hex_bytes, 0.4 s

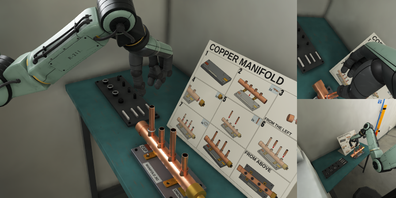R -1 428 733, 1 100 0, 61 0 79, 31, tips 19 31 149, 31 82 150, 8 82 150, -13 48 79. Base. Camera 641, 0 54 84, 100 0 0

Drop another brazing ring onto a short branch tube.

B979F3951800800800B92800800800800800800800800800800800800800800800
